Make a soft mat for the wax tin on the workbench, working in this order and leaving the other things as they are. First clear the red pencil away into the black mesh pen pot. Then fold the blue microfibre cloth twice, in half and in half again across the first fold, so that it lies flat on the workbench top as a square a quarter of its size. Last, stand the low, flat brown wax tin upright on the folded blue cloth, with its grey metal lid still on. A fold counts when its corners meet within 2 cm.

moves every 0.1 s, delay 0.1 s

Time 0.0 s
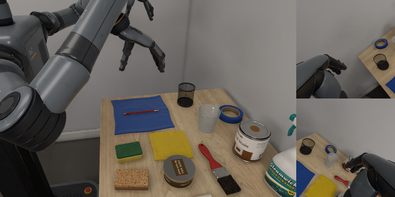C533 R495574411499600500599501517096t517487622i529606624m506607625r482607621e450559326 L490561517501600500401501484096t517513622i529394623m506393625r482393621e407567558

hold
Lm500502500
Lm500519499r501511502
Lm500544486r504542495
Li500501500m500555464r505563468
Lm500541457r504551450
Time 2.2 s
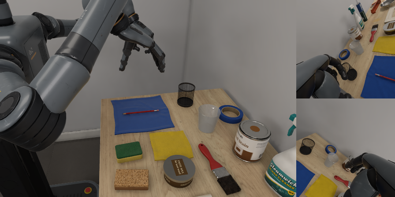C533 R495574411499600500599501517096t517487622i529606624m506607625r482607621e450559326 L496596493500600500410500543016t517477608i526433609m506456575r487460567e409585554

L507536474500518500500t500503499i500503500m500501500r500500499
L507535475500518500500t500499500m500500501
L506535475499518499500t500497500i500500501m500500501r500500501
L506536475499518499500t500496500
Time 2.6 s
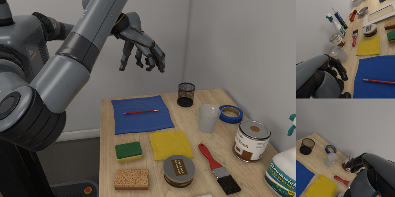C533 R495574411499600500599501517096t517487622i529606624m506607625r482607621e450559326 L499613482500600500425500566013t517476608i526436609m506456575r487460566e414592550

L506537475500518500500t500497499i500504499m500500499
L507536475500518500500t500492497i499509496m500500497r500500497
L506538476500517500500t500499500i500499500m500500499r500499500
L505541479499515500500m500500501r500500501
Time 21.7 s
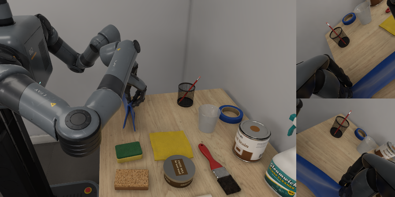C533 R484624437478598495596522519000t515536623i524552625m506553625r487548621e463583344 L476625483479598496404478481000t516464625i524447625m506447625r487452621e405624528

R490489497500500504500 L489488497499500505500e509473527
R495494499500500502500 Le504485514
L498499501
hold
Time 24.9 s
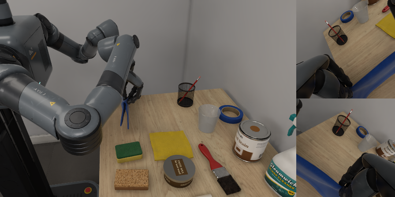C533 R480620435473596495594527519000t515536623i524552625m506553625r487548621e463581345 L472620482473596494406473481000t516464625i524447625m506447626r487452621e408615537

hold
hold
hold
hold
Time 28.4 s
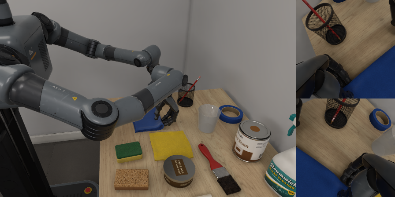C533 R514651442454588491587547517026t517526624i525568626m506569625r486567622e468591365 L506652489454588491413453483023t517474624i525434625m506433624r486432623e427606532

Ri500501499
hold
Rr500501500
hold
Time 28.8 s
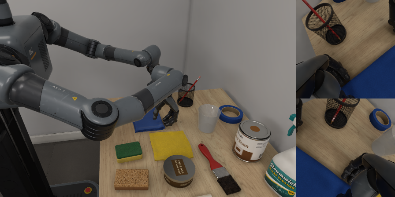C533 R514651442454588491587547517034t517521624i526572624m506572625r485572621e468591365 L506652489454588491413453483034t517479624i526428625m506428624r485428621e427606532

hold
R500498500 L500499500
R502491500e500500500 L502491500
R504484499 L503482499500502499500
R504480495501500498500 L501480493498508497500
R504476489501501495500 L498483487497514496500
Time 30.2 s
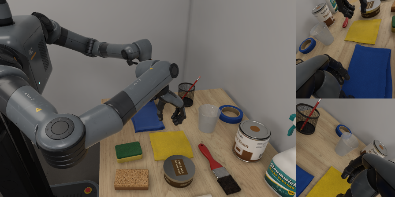C533 R519630414486599497597514518034t517521624i526572624m506572625r485572621e455581333 L501639470474597505419476553034t517479624i526428625m506428624r485428621e424605535

R507503450501501490500 L491508491494528492500
R507503451501500490500 L492514497494527492500
R507504454502500490500 L492516500494526492500
R507504458502500491500 L493514500495525492500
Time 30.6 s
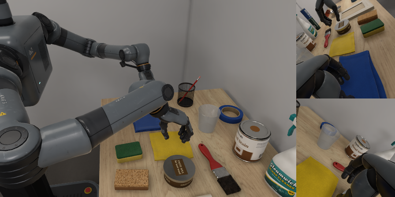C533 R523632392502600500599498517034t517521624i526572624m506572625r485572621e440574319 L497643465489599505447490584034t517479624i526428625m506428624r485428621e421607536

R505503467501500493500 L495511500496520494500
R504502478501501495500 L497508500497514496500
R502501489 L499505501498507498500
hold
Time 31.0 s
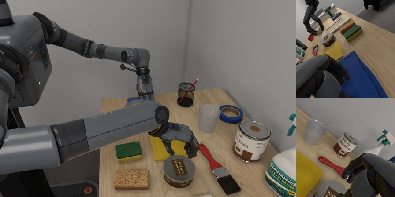C533 R526633377513599503598486516034t517521624i526572624m506572625r485572621e431567314 L495648465500600500474499597034t517479624i526428625m506428624r485428621e418608537

hold
hold
hold
hold
L500499499
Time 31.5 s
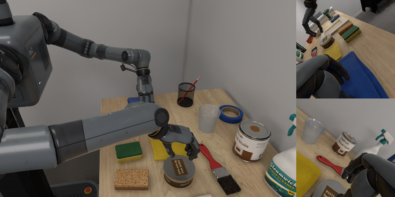C533 R526633376514599502598486516034t517521624i526572624m506572625r485572621e431567314 L496648465500600500475500597034t517479624i526428625m506428624r485428621e418608537

hold
R500500500 L499500499
hold
hold
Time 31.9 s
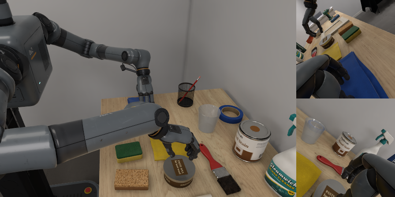C533 R526633376514599502598486516034t517521624i526572624m506572625r485572621e431567314 L495648465500600500475500597034t517479624i526428625m506428624r485428621e418608537

hold
L501502500
L502507500
L502511499
L502513499
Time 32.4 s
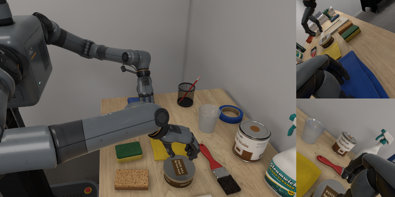C533 R526633376514599502598486516034t517521624i526572624m506572625r485572621e431567314 L496650465500600500476500597034t517479624i526428625m506428624r485428621e418608537

L502512499
L502511499500501500500
L502509499
L501507500
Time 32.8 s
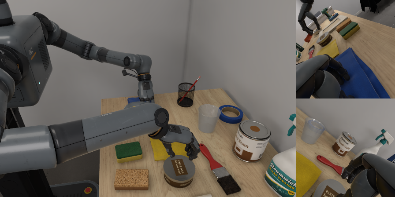C533 R526633376514599502598486516034t517521624i526572624m506572625r485572621e431567314 L497655464500600499476501597033t517479624i526429625m506429624r485428621e419610535

L500506501m500499501
L501504501
Lt500499500i500498500m500498501
Lm500498501
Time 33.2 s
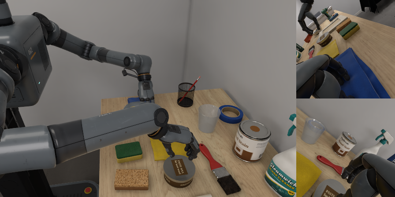C533 R526633376514599503598486516034t517521624i526572624m506572625r485572621e431567314 L497655464500600499477501597034t517479624i526429625m506429624r485428621e419610535

hold
Lm500498501
Lt499499500
Lt500494500i500503501m500504501r500505500
hold
L500504501i500504500m500505500r500505500
L500504501t500495500i499507500m500506500r500505500
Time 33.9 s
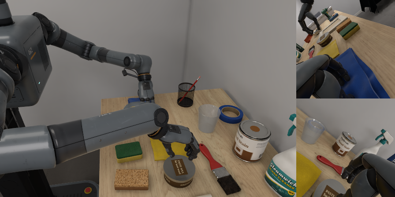C533 R526633376514599503598486516034t517521624i526572624m506572625r485572621e431567314 L497655464500600499477501597028t517475624i526431625m506432625r486432621e419610535

Lt500495500m500506500r500505500
Lt500495500i499506500m500505500r500505500
Lt500494500i499507500m500506500r500505500
Lt500494500i499507500m500506500r500505500
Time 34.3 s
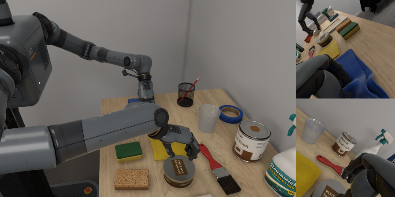C533 R526633376514599502598486516034t517521624i526572624m506572625r485572621e431567314 L497654464500600499477501597017t517471624i525437625m506438625r486438621e419610535

Lt500493499i499508499r500505500
Lt500492499i499508499m500506500r500505500
Li499508499m500506499r500505500
Lt500498499i499507499m500506499r500505500
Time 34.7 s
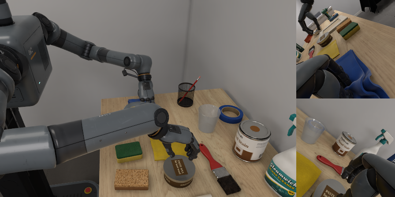C533 R526633376514599503598486516034t517521624i526572624m506572625r485572621e431567314 L497654464500600499477501597007t516468624i524444626m506443625r487444621e419610535

Lt501494499i500504499m500502499r501507500
L500504502t501488496i499507497m500503498r501507500
L500496503502500501500t502481495i499510496m500504498
L499485503503500501500t502479494i499511496m500505498
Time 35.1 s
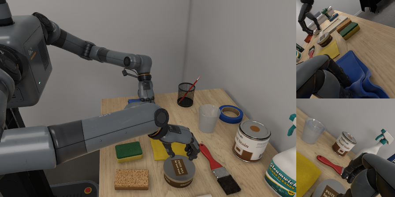C533 R526633376514599503598486516034t517521624i526572624m506572625r485572621e431567314 L497654464500600500477500597005t516467624i524446625m506445625r487451622e419610535

L500472502504500500500i499511496
L500461502505500501500t503481494m500506498
L499457506507500502500i499512495
L498457509508500502500m500507497
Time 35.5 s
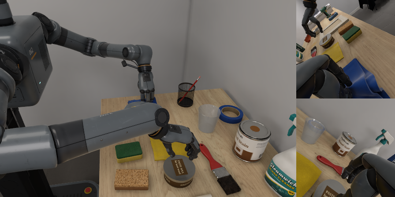C533 R526633376513599502598486516034t517521624i526572624m506572625r485572621e431567314 L497641465499600507476493597003t515465624i524446626m506445625r487453621e422605537

L497459513509500502500i499513495
L497461518511500502500
L497467517511500502500
L497477513508500502500
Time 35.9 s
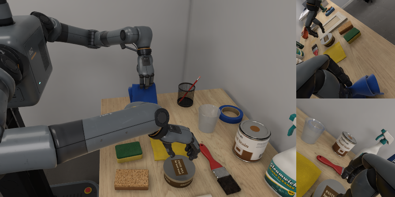C533 R526633376513599502598486516034t517521624i526572624m506572625r485572621e431567314 L496623472496598521477479595003t515465624i524447625m506446625r487453621e427595539

L498487507505500502500
L500495503t503480493
hold
hold
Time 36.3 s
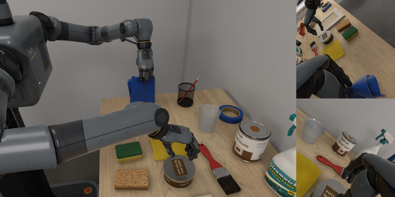C533 R526633376513599502598486516034t517521624i526572624m506572625r485572621e431567314 L495618475494596527477472593003t515465624i524447625m506446625r487453621e430591540

hold
L499500500
hold
hold
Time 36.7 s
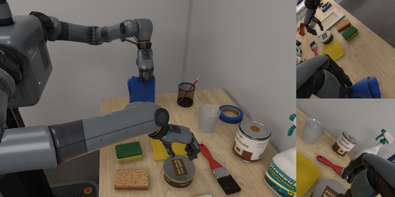C533 R526633376513599502598486516034t517521624i526572624m506572625r485572621e431567314 L495618475494596527477472593002t515465624i524447625m506446625r487453621e430591540

hold
hold
hold
hold
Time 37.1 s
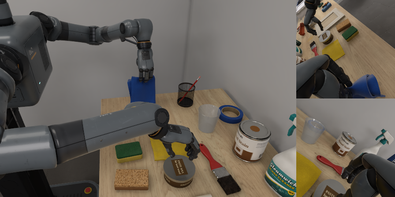C533 R526633376513599502598486516034t517521624i526572624m506572625r485572621e431567314 L495618475494596527477472593002t515465624i524447625m506446625r487453621e430591540

hold
hold
hold
hold
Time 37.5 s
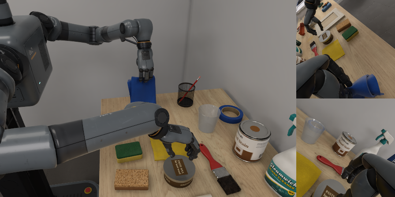C533 R526633376513599502598486516034t517521624i526572624m506572625r485572621e431567314 L495618475494596527477472593002t515465624i524447625m506446625r487453621e430591540

hold
hold
hold
hold
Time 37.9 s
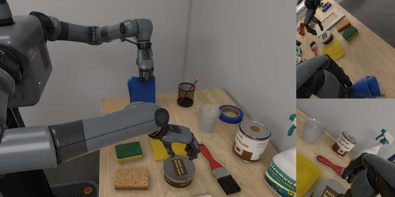C533 R526633376513599502598486516034t517521624i526572624m506572625r485572621e431567314 L495618475494596527477472593002t515465624i524447625m506446625r487453621e430591540

hold
hold
hold
hold
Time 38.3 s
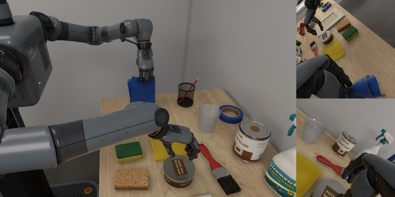C533 R526633376513599502598486516034t517521624i526572624m506572625r485572621e431567314 L495618475494596527477472593002t515465624i524447625m506446625r487453621e430591540

hold
hold
hold
hold
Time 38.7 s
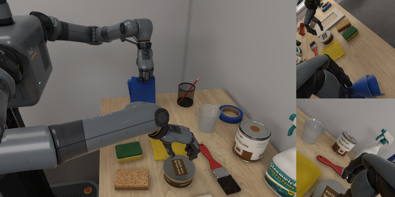C533 R526633376513599502598486516034t517521624i526572624m506572625r485572621e431567314 L495618475494596527477472593002t515465624i524447625m506446625r487453621e430591540

hold
hold
hold
hold
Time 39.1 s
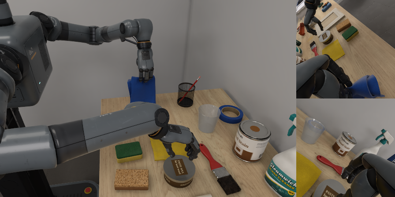C533 R526633376513599502598486516034t517521624i526572624m506572625r485572621e431567314 L495618475494596527477472593002t515465624i524447625m506446625r487453621e430591540

hold
hold
hold
hold
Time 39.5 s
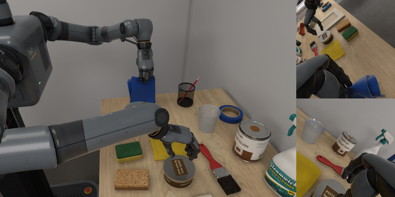C533 R526633376513599502598486516034t517521624i526572624m506572625r485572621e431567314 L495618475494596527477472593002t515465624i524447625m506446625r487453621e430591540

hold
hold
hold
hold
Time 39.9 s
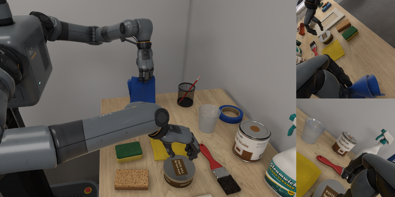C533 R526633376513599502598486516034t517521624i526572624m506572625r485572621e431567314 L495618475494596527477472593002t515465624i524447625m506446625r487453621e430591540

hold
hold
hold
hold
